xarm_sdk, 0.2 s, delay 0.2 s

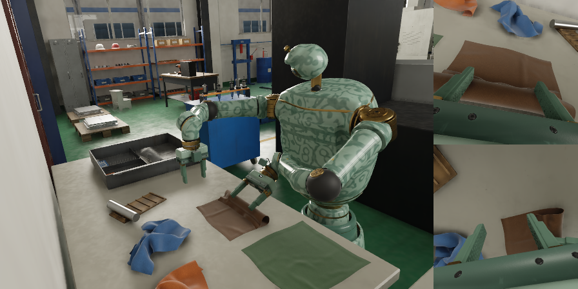R 590 -160 110, 0 0 -100, -100 0 0, 68. L 486 0 45, 89 -1 -45, -1 -100 0, 100. Base. Camera 1013 736 570, -48 -81 -32, -85 53 -7
right.set_servo_cartesian([590.3, -159.8, 109.6, -180.0, -0.1, -90.2])
right.set_gripper_position(525)
left.set_servo_cartesian([486.2, 0.1, 44.9, 179.6, -63.0, -0.2])
left.set_gripper_position(775)
base.move(0.0, 0.0, 0.0)

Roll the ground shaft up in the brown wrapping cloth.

right.set_servo_cartesian([590.4, -159.8, 109.6, -180.0, -0.1, -90.2])
left.set_servo_cartesian([498.9, 0.4, 38.6, 179.6, -63.0, -0.2])
base.move(-0.1, 0.0, 0.0)
